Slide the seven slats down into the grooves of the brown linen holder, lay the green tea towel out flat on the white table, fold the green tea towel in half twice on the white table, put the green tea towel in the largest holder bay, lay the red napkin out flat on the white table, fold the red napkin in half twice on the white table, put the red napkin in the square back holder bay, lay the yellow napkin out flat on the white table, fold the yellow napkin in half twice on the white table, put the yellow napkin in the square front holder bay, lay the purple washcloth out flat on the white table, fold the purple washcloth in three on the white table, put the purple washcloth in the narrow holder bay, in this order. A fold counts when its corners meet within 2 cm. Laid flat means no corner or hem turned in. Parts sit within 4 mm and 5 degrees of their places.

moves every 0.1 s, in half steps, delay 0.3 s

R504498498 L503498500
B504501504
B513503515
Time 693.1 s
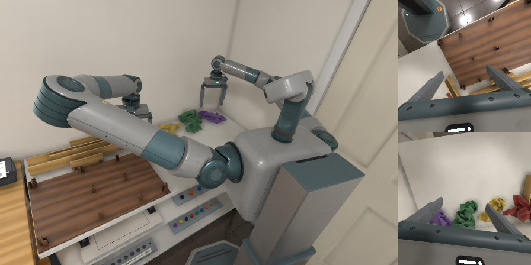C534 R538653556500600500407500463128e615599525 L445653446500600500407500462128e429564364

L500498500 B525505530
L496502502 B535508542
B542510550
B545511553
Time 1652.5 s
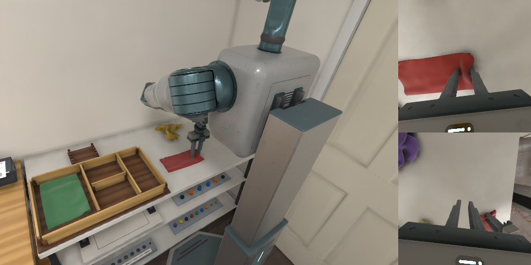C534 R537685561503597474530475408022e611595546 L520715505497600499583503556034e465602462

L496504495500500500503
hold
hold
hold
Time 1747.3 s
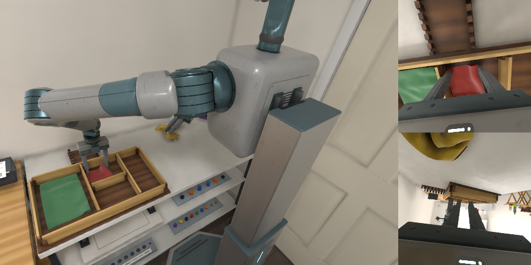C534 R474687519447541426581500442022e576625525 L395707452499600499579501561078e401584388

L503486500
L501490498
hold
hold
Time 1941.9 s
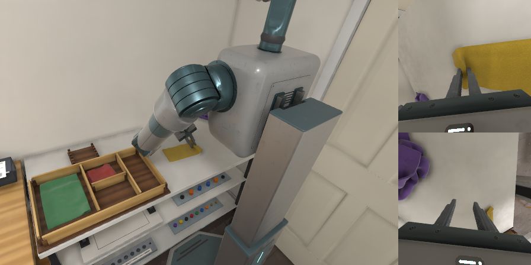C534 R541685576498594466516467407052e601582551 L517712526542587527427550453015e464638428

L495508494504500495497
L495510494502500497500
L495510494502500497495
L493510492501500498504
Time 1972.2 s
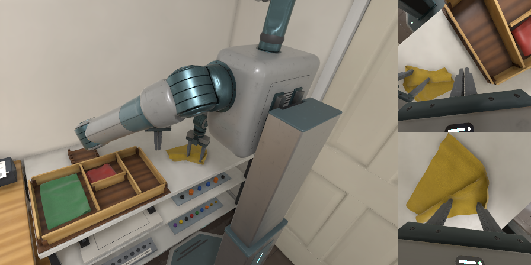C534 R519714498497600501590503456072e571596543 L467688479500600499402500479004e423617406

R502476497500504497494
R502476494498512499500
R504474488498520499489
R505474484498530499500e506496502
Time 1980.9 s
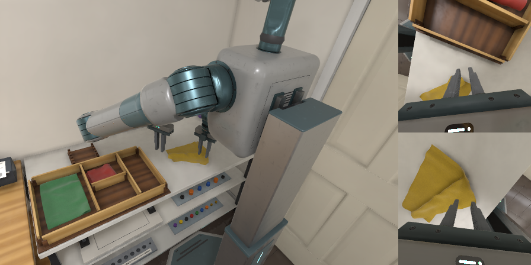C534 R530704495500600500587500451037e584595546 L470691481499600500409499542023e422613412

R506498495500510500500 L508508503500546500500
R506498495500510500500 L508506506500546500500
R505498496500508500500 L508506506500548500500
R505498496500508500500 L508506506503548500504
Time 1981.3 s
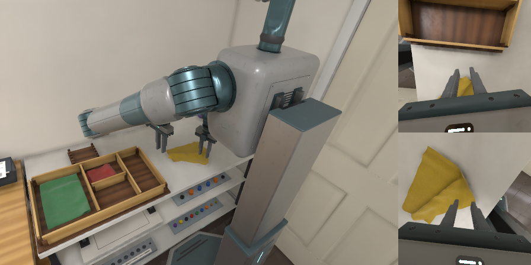C534 R531704495500600500584500446037e585596545 L471692483499600500424500566030e422611415

R505500496502508501500 L508508506503546500500
R506500495502508501500 L508508506503544500500
R506502495502508501500 L510510507503544500500
R506502495500508500500 L510510507503544500500
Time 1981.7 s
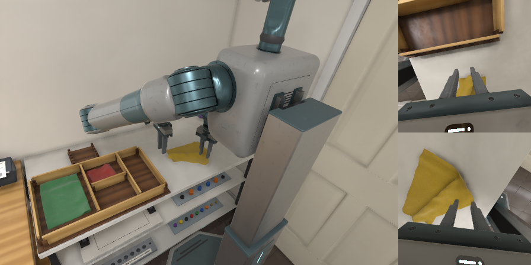C534 R532704494500600499581500442037e587597545 L472694484499600500445500584034e422609418

R506502492500508500500 L512512507503544500500
R506502492 L511510508503544500500
R506502492502506501500 L511510508503544500500
R506502495502506501500 L511510508503544500500
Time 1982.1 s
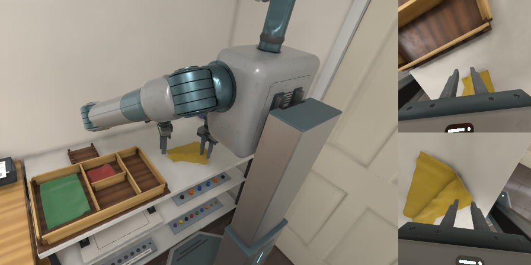C534 R533704494499600500579500438037e588598545 L473696485500600502469498595034e422608420

R506502495502508501500 L510510507503544500500
R506502495502508501500 L510510507503544500500
R508502493502508501500 L510510507504544498500
R508502493502508501500 L511512508504544498500
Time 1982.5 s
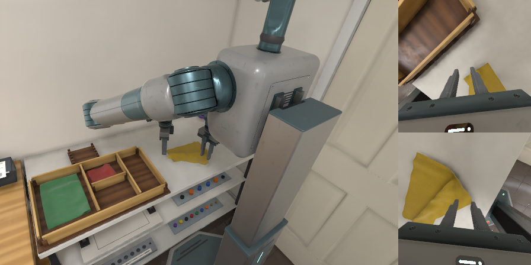C534 R534705493499600500576501435037e589599544 L475698487501600503494497600034e423607422

R506502492500506500500 L512512507503544500500e505488519
R505502494500506500500 L512510507503544500500
R505502494502508501500 L511510508503544500500
R506502495502508501500 L510510507503544500500
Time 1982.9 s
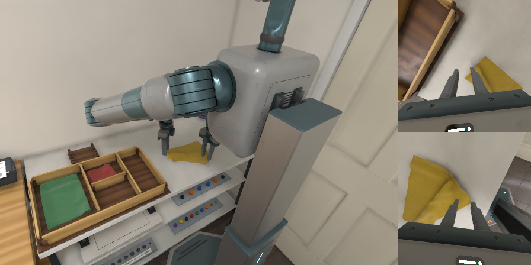C534 R535705492499600501573502432037e591601544 L477700489502600504520495598034e423606424

R506500495502508501500e500502500 L510510507503544500500
R506500495502506501500 L510510507504542498500
R505502494502506501500 L511510508504542498500
R506502492500506500500 L510510507503544500500
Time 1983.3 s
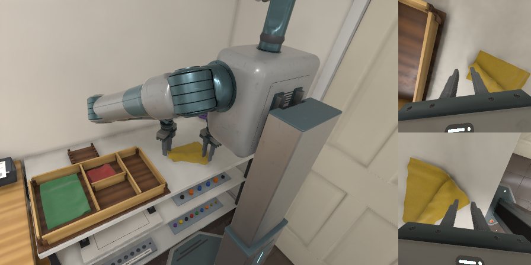C534 R536706491498600502570502429037e592602543 L479702490504600505545494589034e424604427

R506502492500508500500 L510510507503542500500
R506502495 L510510507503540500500
R505500494502506501500 L509508504503532500500
R504500495 L506504502503524500500
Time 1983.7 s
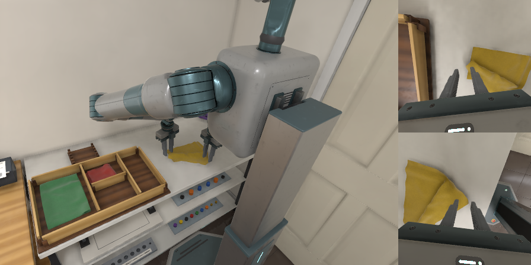C534 R537706491498600502567503426037e592603543 L480704492506600506566492575034e425603429

L504502501
hold
L501500498500502500500
L500498497
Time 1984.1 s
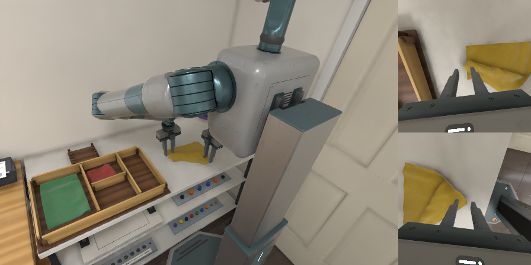C534 R538707490498600503565504424037e593604542 L481706493507600506579491560034e426603431

hold
hold
L500500497
R500500497 L501502498
R498504496 L501506498
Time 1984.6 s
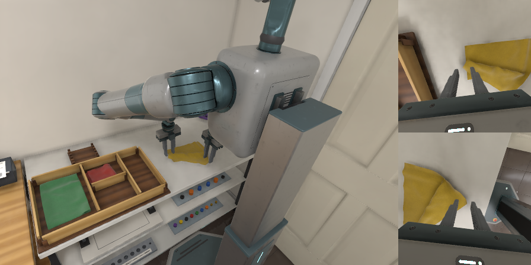C534 R538707490497600503564504424037e593604542 L482706493507600506581491558034e426602432

R497506498 L501508498
R497508498498500499500 L501512498501500498500
R497510498 L501514498
R497510498 L501514498
R498510496 L501512498
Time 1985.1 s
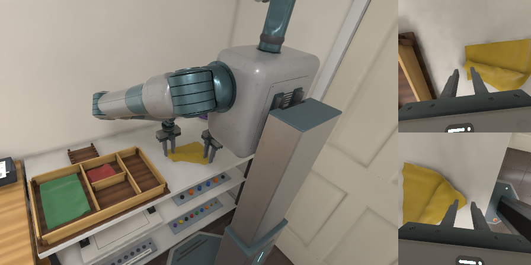C534 R537708490497600503564504424037e593604542 L482707493507600506581491558034e427603432

R498512496 L501512498
R500512497 L501512498
R500514497 L501512498
R500514500 L500512497
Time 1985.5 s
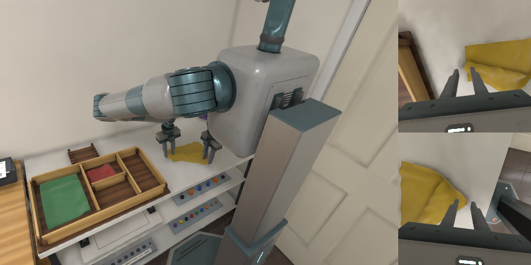C534 R537709490498600502564503424037e592605542 L482710493508600506581490558034e427605431

R500514500 L500512497
R500512500500500500503 L500512497500498500503
R500512497 L501512498
R500510497502500501492 L501510498500500500491
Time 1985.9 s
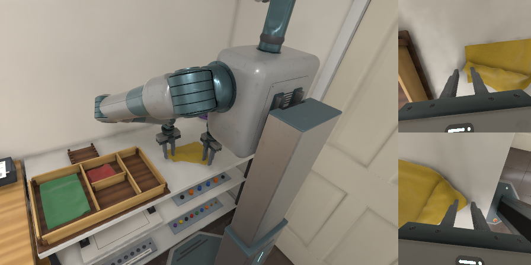C534 R537712490498600502564503424037e592607541 L482712494508600506581490558034e428606431

R498508499 L503506500
R499504502502500501495 L504504501501500498485
R496502502 L506500502500500500500
R495500504502500501495 L508500503500500500481
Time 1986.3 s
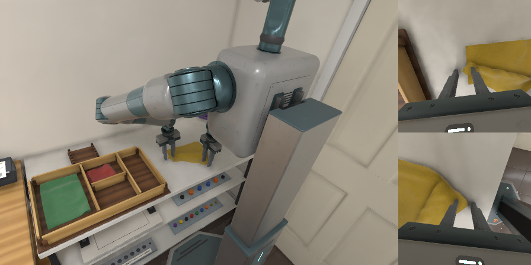C534 R536714490498600502564503424032e592608540 L482714494508600506581490558037e429607431

R494500505 L508498503496500505500
R495500506503500502495 L506494502497500508497
R495500506 L506492502494500511500
R496500505503500502495 L503492502493500512495
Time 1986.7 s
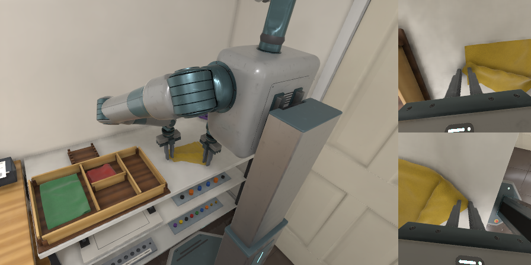C534 R536715490497600503564504424021e592608540 L483715494508600506581490558019e430608432

R495500506505500504500 L505494504493500510500
R496500505505500504497 L506494502495500506497
R496502505505500504500 L504496501
R496502505505500504497 L504496501
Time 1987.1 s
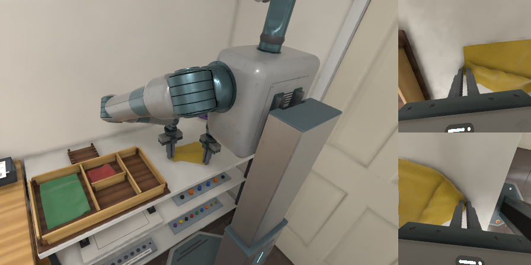C534 R535715491496600504564506424011e592608540 L483714495503600503581496558011e433607436

L503496500500500500497
R498502503503500502504
L501498498500500500507
hold
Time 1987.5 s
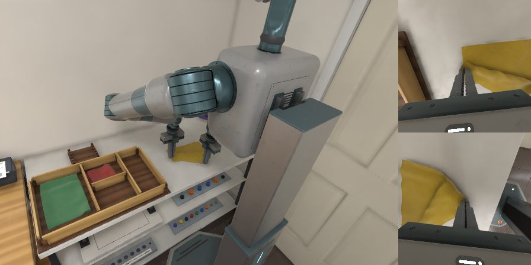C534 R535715492495600506564508424002e592609540 L484714495500600501581499558005e435607438

hold
R499502502500500500495 L500498500500500500495
hold
hold
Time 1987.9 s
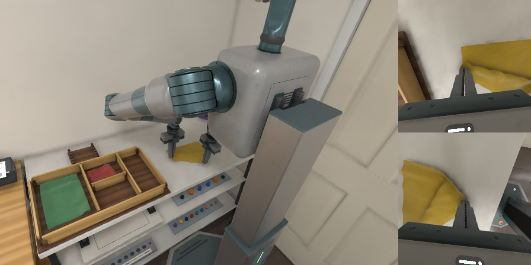C534 R534715492493600507564510424003e592609540 L484713495500600501581500558004e435607438

hold
hold
hold
hold
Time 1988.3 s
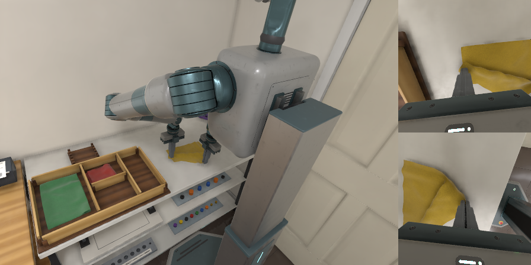C534 R534715493494600507564509424002e592609540 L484713496500600500581500558000e435607438

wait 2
L501496498
L502492497
L504490498500500500514
L501488498501500498508
L500490500501500498515
L495492496504500495500
L494494495505500494510
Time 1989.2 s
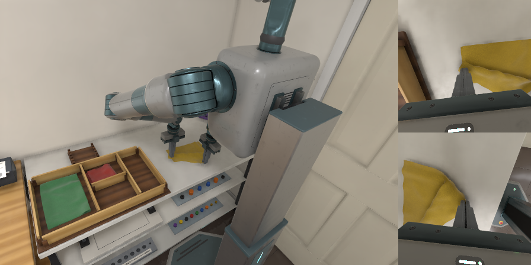C534 R534715493494600507564509424002e592609540 L485713496500600500581500558000e435606439

L490496490506500492500
L490498490506500492508
L488500489505500494500
L492500491505500494500
